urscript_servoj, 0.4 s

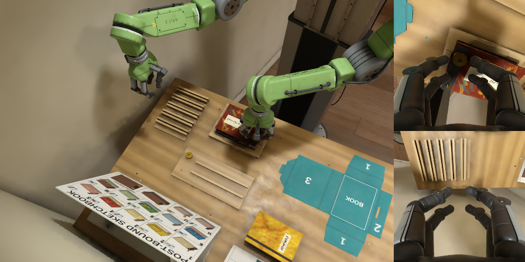R joints 14 -14 82 42 125 142 99, 499 -299 216, 0 0 -100, 98 21 0, 20, tips 19 -18 146, 18 18 147, -18 18 146, -18 -18 146. L joints -31 -30 52 78 136 126 -72, 354 31 73, 0 0 -100, 51 -86 0, 34, tips 18 25 146, 18 -25 147, -18 -25 147, -18 25 147. Torso joints 833. Base. Camera 779 252 1014, -28 -36 -89, -66 75 -9
servoj([0.2367, -0.2384, 1.4266, 0.7319, 2.1784, 2.4735, 1.7256]) # right
rq_move(216) # right
set_thumb([0.019, -0.018, 0.146]) # right
set_index([0.018, 0.018, 0.147]) # right
set_middle([-0.018, 0.018, 0.146]) # right
set_ring([-0.018, -0.018, 0.146]) # right
servoj([-0.5479, -0.5252, 0.9154, 1.3668, 2.3680, 2.1913, -1.2649]) # left
rq_move(187) # left
set_thumb([0.018, 0.025, 0.146]) # left
set_index([0.018, -0.025, 0.147]) # left
set_middle([-0.018, -0.025, 0.147]) # left
set_ring([-0.018, 0.025, 0.147]) # left
set_torso([0.833])
set_base([0.000, 0.000, 0.0000])

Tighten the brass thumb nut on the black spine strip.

set_middle([-0.018, 0.019, 0.146]) # right
set_ring([-0.018, -0.018, 0.147]) # right
servoj([-0.5514, -0.4058, 0.7828, 1.4151, 2.3270, 2.2500, -0.3937]) # left
set_thumb([0.017, 0.025, 0.146]) # left
set_index([0.018, -0.024, 0.146]) # left
set_middle([-0.018, -0.025, 0.146]) # left
set_base([0.000, 0.000, -0.0004])
